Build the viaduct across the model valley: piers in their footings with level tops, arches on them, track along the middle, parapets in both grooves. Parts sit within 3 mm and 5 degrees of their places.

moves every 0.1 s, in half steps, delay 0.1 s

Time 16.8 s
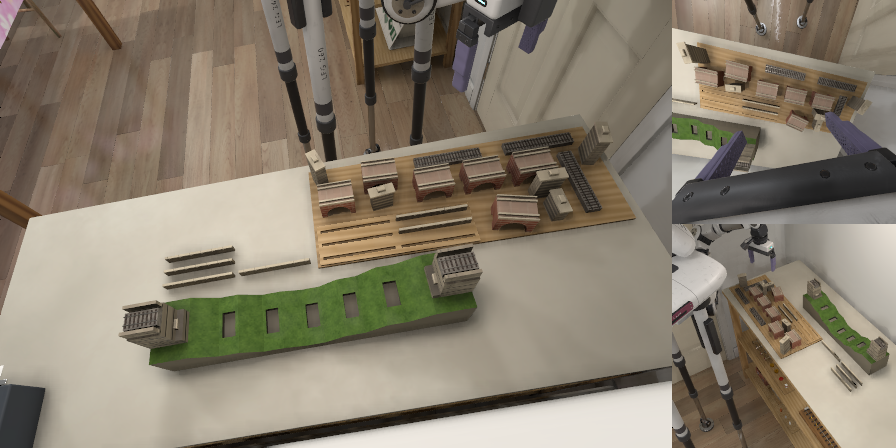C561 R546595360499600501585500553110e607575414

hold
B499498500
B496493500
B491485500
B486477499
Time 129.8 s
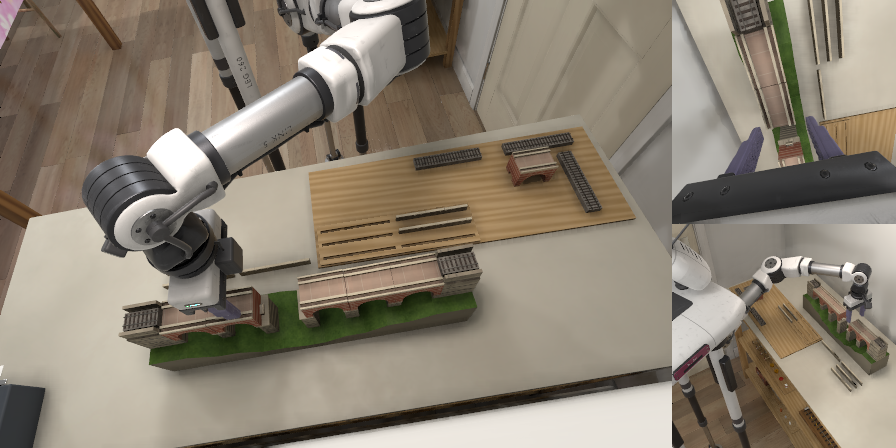C561 R453623293501600500487500599060e510576359

R595496554
R595508554
R595516554
R595522554
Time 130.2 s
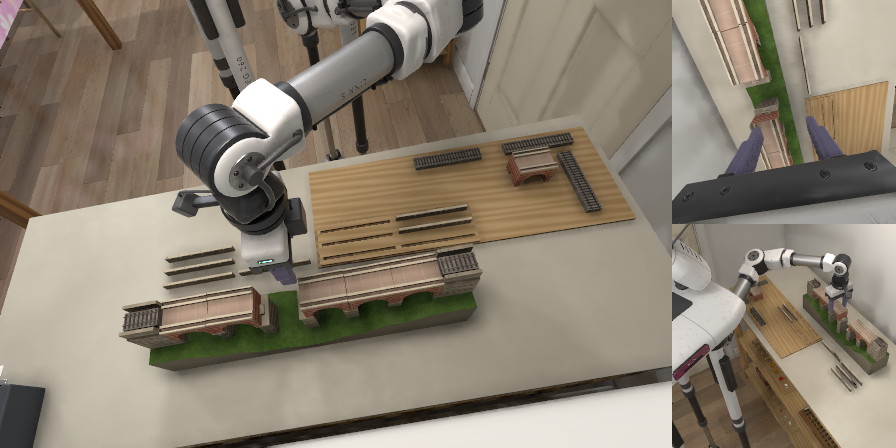C561 R473622304501600500487500599060e528574371

R595524554
R595526552
R593526552
R593526552
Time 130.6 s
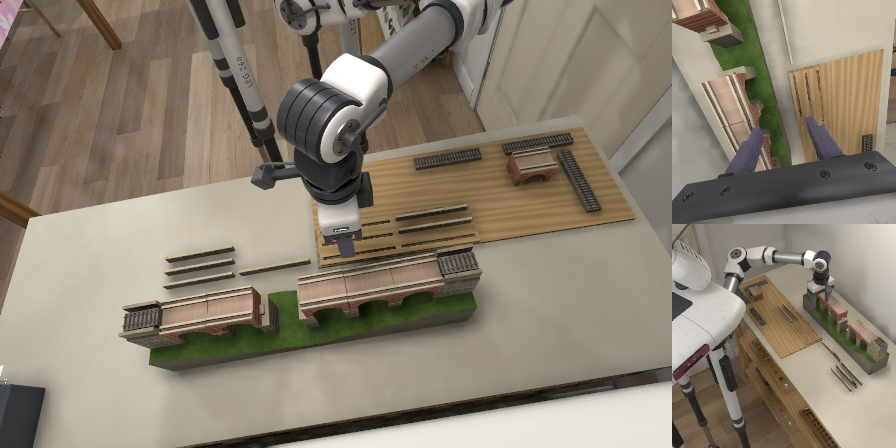C561 R493627315500600500487500599060e544577386

R593526552
R593528554
R593526554
R593526552
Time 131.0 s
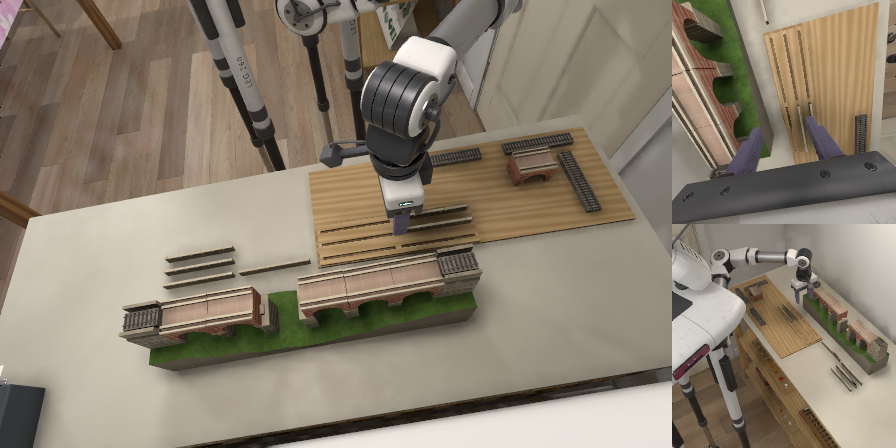C561 R513633326500600500487500599060e555581403

R593526552
R595526554
R595526554
R593526552
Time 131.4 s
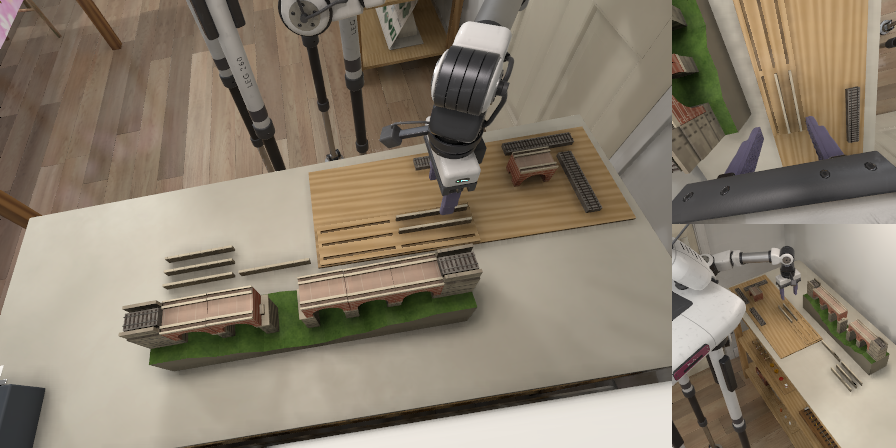C561 R532638337500600500487500599060e561586420

R593526552
R593526554
R593526554
R593524554
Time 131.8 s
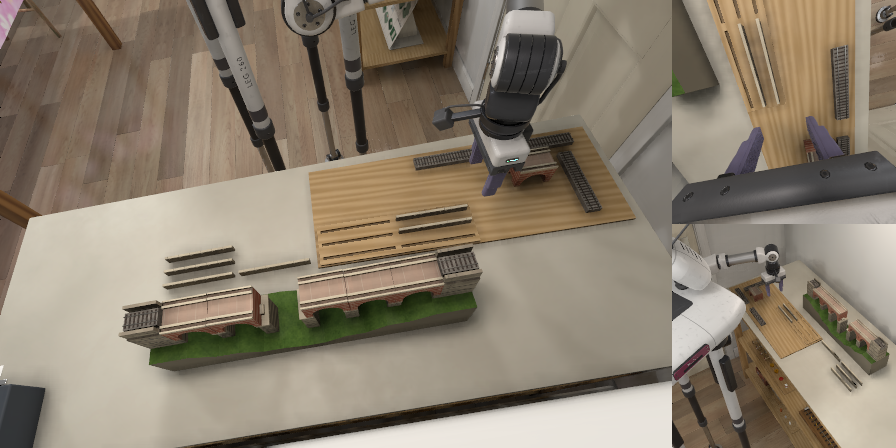C561 R552644348500600500487500599060e564591436

R593524552
R589524550
R577522545
R562516536
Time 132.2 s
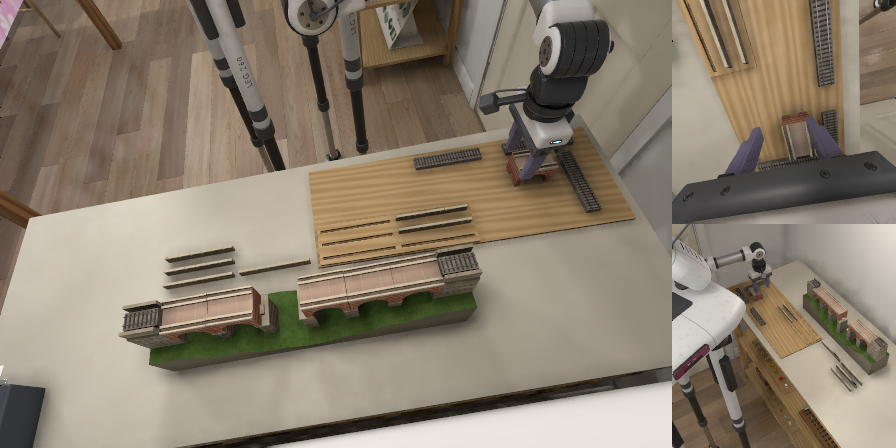C561 R571649358499600500487500599060e564595448

R543512525
R527508514
R516504507
hold
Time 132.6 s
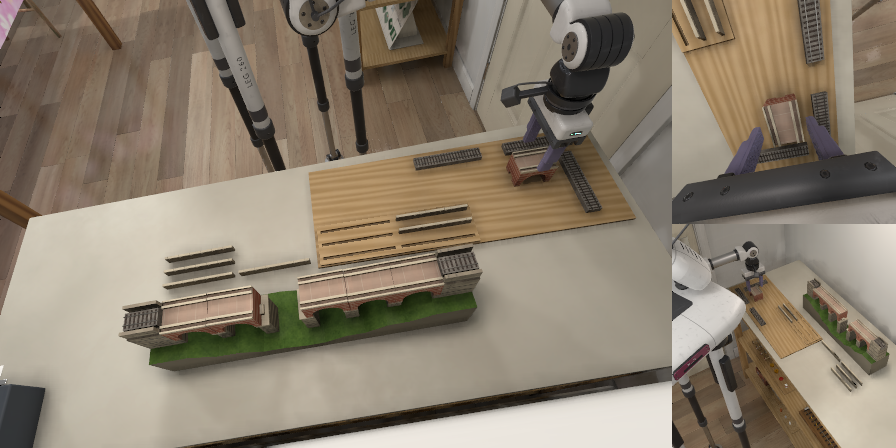C561 R579651363500600500487500599060e563596452

R502500500
R502500500500502500500
hold
hold
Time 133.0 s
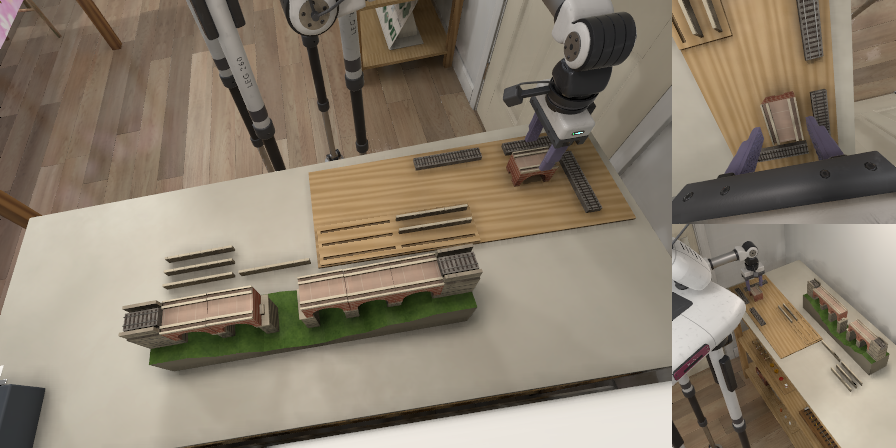C561 R580651363500600500488500599060e563597452

hold
R500510500
R500518498500502500500
R500526498
R500528498
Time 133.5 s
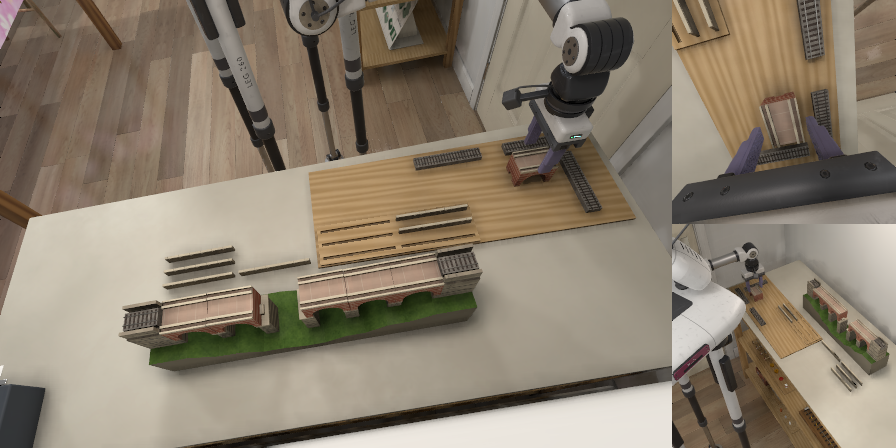C561 R580654363500600500489500599060e563598452

R500526500
R500518500
R500512500
R500508500
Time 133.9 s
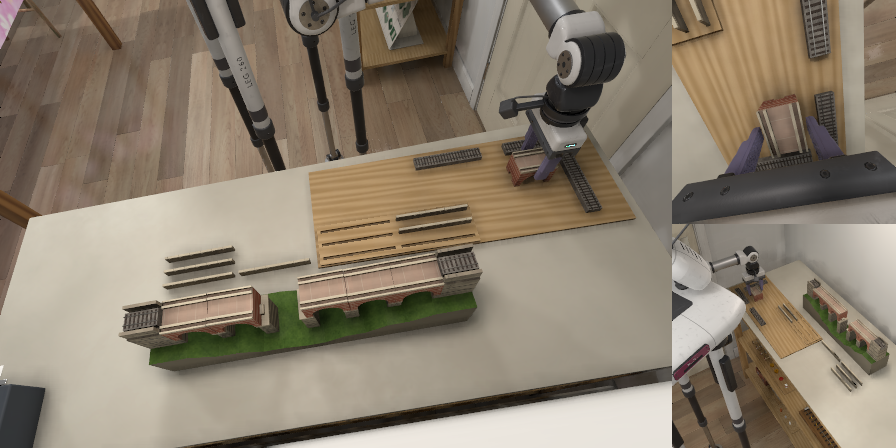C561 R580658363500600500489500599060e564600452

hold
R500502500
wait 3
R500500502500500500495
hold
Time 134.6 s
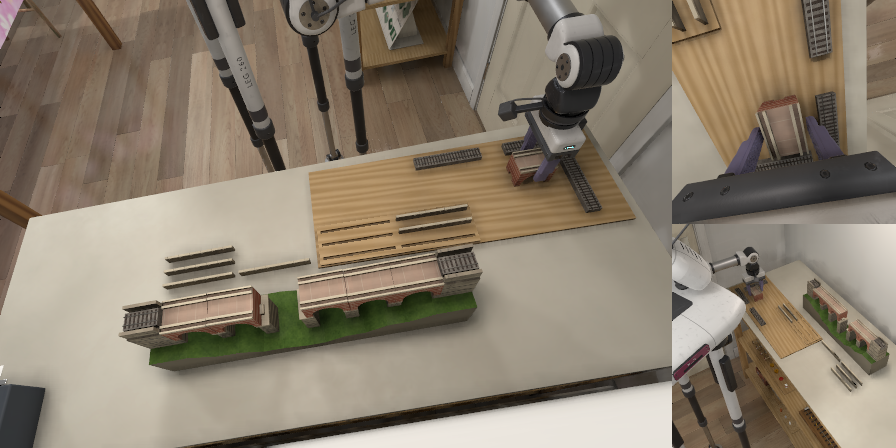C561 R580659363500600500489500599060e564601452

R500500500
R500500498500500500495
hold
R500500500500500500495
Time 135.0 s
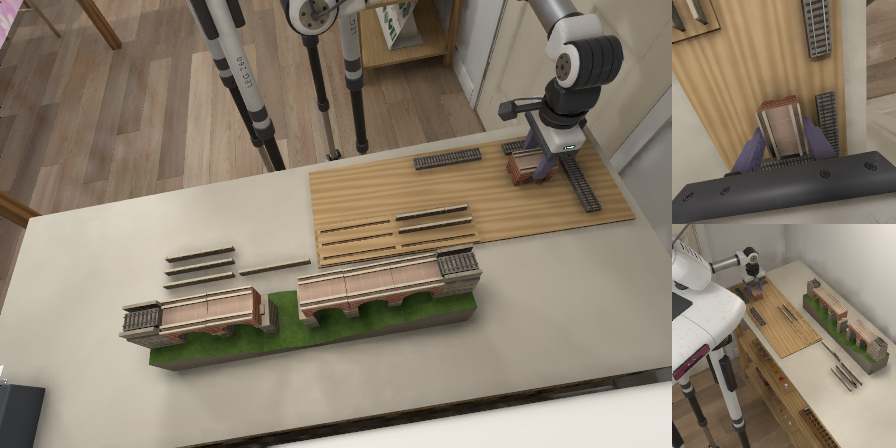C561 R580659363500600500489500599050e564601452

hold
hold
R500490500
R498472500
R486452493
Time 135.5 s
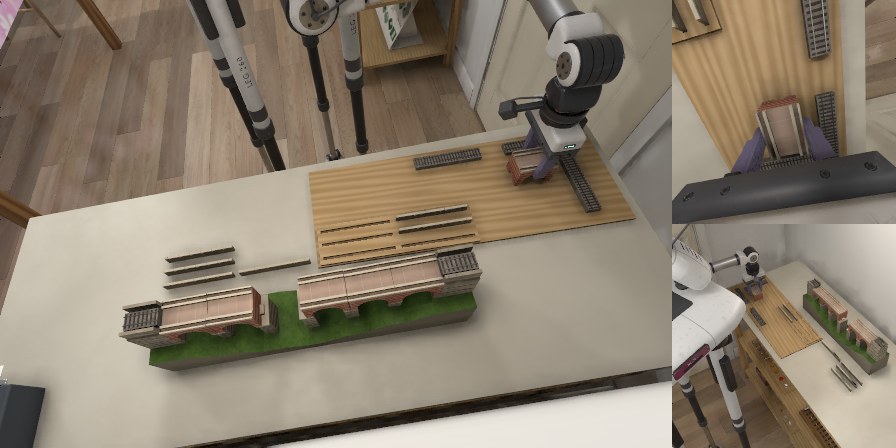C561 R580658363500600500489500599050e564600452

R469436482
R450432469
R435436458
R423446451
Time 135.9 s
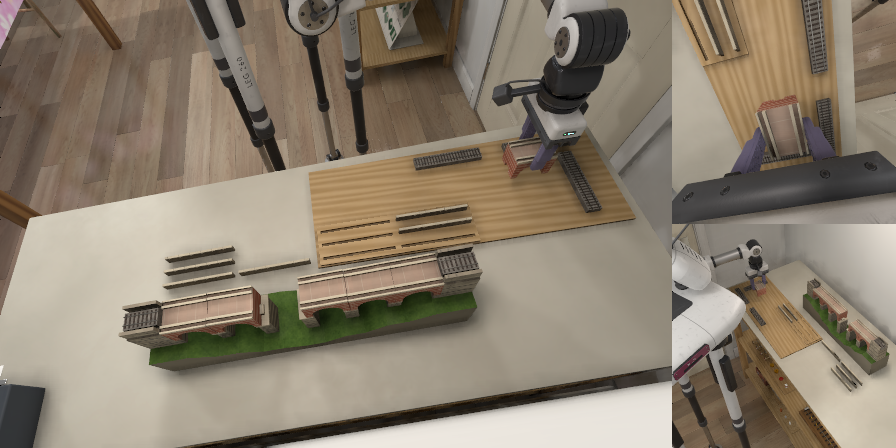C561 R572645359500600500489500599050e563594449

R415456447
R413462444
R411468444
R409472444
